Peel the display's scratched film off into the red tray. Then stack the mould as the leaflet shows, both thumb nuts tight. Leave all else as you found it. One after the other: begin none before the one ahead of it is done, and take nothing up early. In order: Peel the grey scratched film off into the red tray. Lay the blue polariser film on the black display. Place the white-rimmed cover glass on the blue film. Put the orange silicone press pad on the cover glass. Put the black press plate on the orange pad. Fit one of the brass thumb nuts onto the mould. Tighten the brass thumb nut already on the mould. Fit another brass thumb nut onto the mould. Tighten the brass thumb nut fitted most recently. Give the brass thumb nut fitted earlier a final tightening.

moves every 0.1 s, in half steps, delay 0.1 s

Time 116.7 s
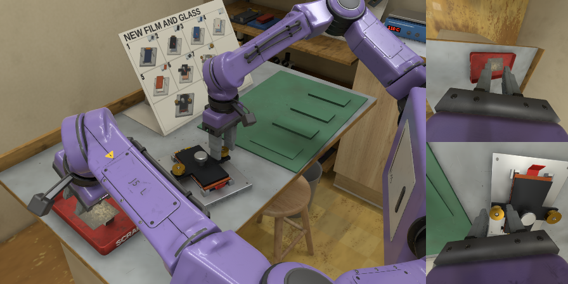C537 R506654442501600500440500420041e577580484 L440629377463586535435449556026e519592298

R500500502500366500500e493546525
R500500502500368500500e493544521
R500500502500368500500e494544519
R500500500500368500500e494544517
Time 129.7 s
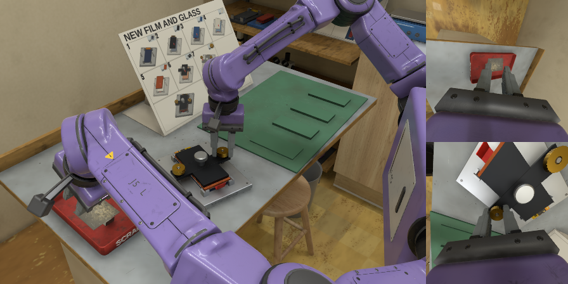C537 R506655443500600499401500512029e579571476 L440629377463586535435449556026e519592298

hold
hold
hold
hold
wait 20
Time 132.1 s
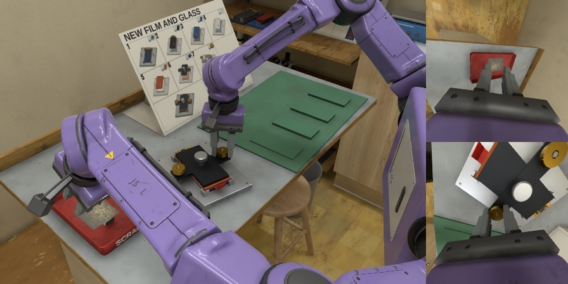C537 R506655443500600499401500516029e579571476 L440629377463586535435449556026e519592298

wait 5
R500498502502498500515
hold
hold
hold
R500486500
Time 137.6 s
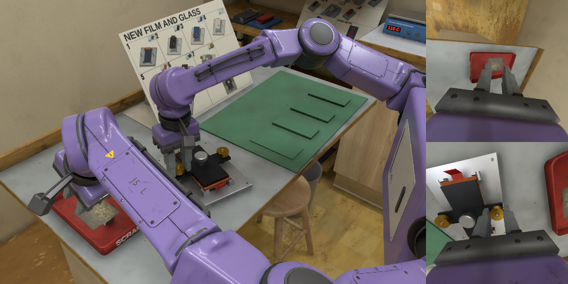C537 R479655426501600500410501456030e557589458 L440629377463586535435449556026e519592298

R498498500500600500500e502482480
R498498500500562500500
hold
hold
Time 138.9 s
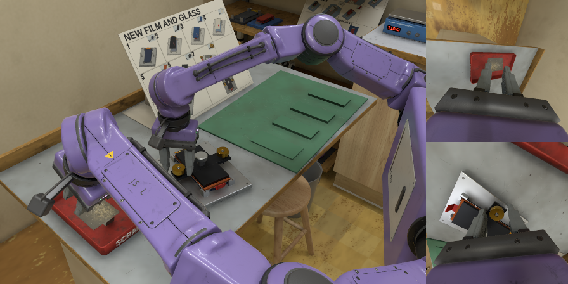C537 R479654427501600499402501518046e558585455 L440629377463586535435449556026e519592298

R515412505
R537410516e538448524
R569426533e560436556
R596450547e580432576
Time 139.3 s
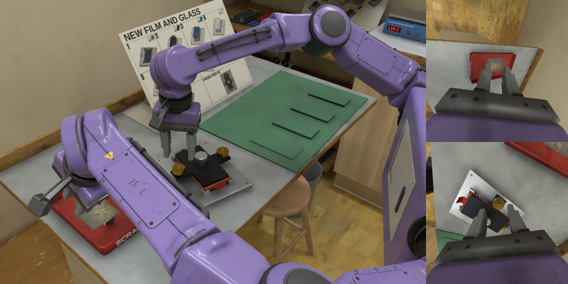C537 R481642428500600499402500518046e562579455 L440629377463586535435449556026e519592298

R613464553e595436584
R616472551
R612476551e600446556
R597482545500500498500
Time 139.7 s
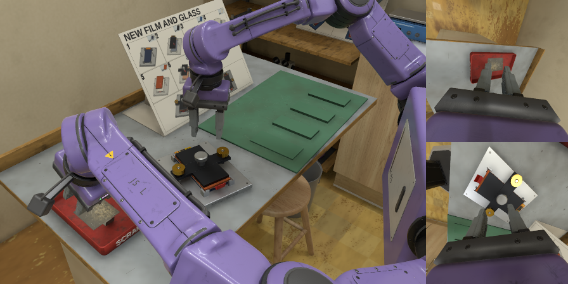C537 R499634436499600499402500518046e577568469 L440629377463586535435449556026e519592298

R576486537
R552490525
hold
hold
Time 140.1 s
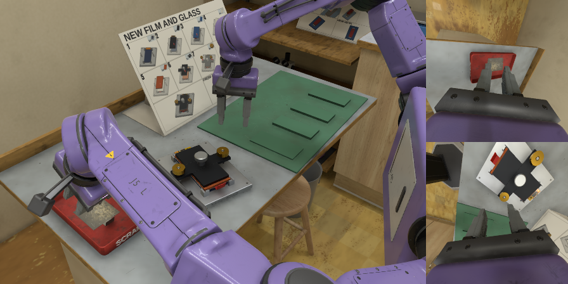C537 R513631443499600499402499518046e590562475 L440629377463586535435449556026e519592298

hold
hold
hold
hold
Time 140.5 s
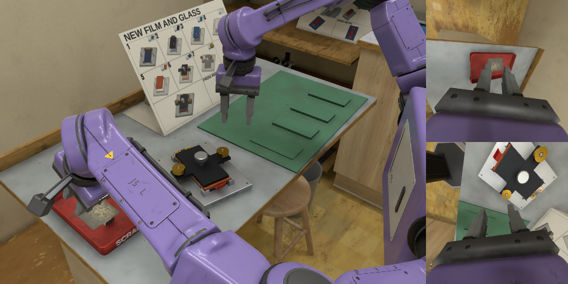C537 R514631443500600499402500518046e591562476 L440629377463586535435449556026e519592298

hold
hold
R500502500
hold
hold
R502500502
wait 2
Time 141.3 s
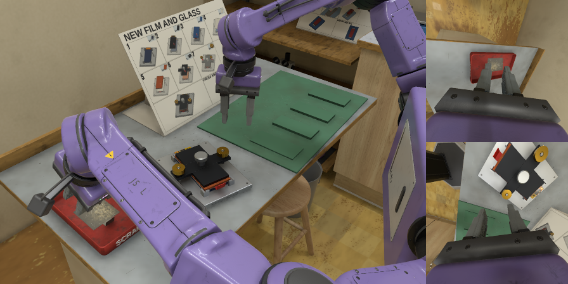C537 R514631444500600499402500518046e591562476 L440629377463586535435449556026e519592298

hold
hold
hold
hold
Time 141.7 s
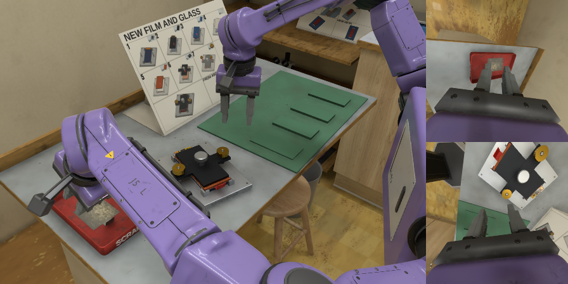C537 R514631444500600500402500518046e591562476 L440629377463586535435449556026e519592298

hold
hold
hold
hold
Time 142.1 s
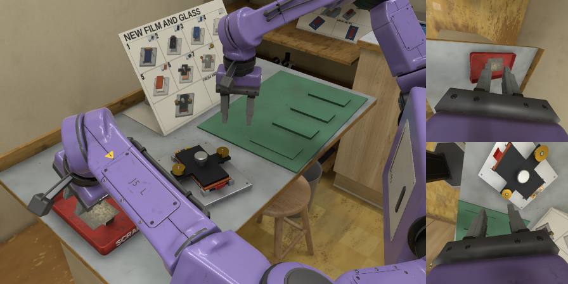C537 R514631444500600499402500518046e591562476 L440629377463586535435449556026e519592298

done
